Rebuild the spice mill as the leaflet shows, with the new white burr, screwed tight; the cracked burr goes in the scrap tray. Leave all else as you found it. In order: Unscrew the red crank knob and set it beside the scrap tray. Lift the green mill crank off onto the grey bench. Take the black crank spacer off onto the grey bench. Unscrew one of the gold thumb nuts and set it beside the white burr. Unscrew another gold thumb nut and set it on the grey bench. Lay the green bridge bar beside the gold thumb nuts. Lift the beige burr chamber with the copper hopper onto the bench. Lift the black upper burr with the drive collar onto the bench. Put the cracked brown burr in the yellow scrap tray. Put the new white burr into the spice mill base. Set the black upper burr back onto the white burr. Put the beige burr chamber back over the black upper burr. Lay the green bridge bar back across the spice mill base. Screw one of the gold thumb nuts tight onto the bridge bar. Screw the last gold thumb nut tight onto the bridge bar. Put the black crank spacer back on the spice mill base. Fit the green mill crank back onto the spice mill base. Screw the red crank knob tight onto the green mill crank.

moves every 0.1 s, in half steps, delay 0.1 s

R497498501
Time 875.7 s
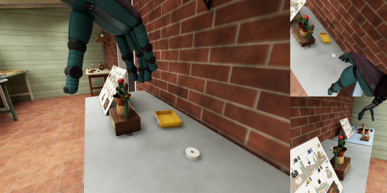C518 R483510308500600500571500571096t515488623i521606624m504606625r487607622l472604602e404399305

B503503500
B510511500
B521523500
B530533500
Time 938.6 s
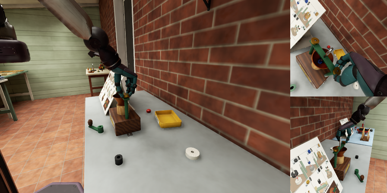C518 R476541390499600499564501577020t513528624i524563626m505563624r490540561l479540554e409426332

R497500497503360499500r500501497l500500498
R496500499502358501500
R496500499502358501500
R497500501501358503500r500501498l500501499
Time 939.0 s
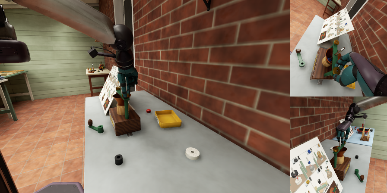C518 R476541390501600499489501599020t514528624i524563626m505562624r490541558l479540552e409453324

R497500501501358503500
R497500501499358502500
R496500501499356502500m501490496r499501499l500501499
R496500499498356499500
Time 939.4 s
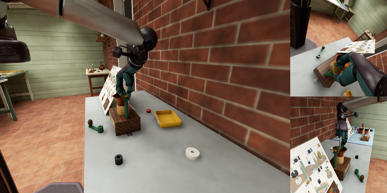C518 R476541390501600501421500561020t514528624i525563626m505562624r490542556l478541552e423459339

R496500499497358501500
R496500499498358499500
R498500499497358501500
R498500499497358501500
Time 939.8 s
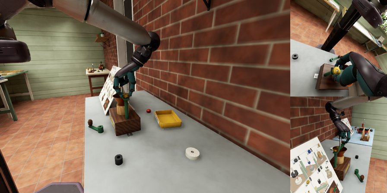C518 R476541390501600501401501484020t514528624i525563626m507562624r490543556l478542551e432457354

R498500499498358499500
R498500499498358499500
R498500499498356499500t505528490i496483494m499490496
R500500500498356499500e484442484
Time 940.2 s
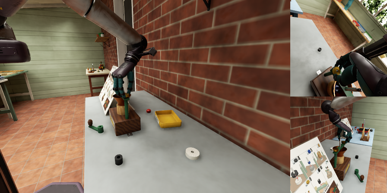C518 R476541390500600501444501417020t514528624i525563626m507562624r490543556l478542551e434450359

R500500500498358499500
R498500499498358499500
R498500499500358500500e461440450
R498500499500358500500
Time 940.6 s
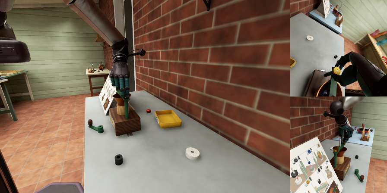C518 R476541390500600500522500402020t515528624i523563626m505562624r490543556l478542551e430439356

R497500501500360500500e444448430
R497498501500360500500
R497500501500358500500e431458426
R497500501501358498500
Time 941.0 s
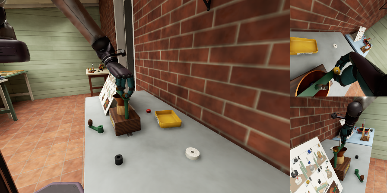C518 R476540390499600500586500449020t515528624i523563626m505562624r490543556l478542551e422430346

R497500501501358498500
R496500501503360499500
R495500503502360501500
R497500503502360501500t503528489i498482494m500492497
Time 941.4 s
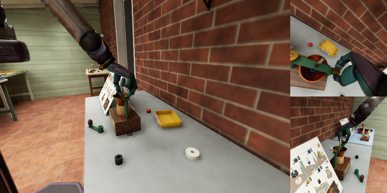C518 R476540390500600500596500528020t516528624i523564626m505562624r490543556l478542551e412422338

R495498503500358500500e525488541
R496500501500358500500
R496500501502358501500
R496500501501360503500
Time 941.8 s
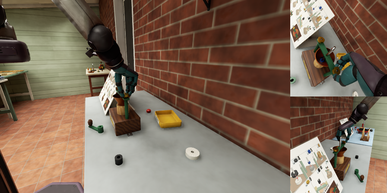C518 R476540390501600500545500589020t515528624i524564626m505562624r490543556l478542551e414419343

R496500501499360502500e562560549
R496500501499360502500
R496500501499360502500
R496500499499360502500
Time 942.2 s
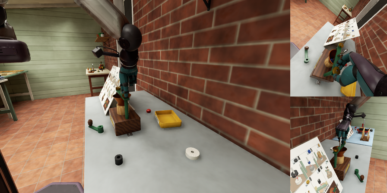C518 R476540390501600500466500594020t515528624i524564626m505562625r490543556l478542551e424428350

R496500499497360501500t502527490
R496500499498360499500
R496500499498360499500
R496500499497370501500
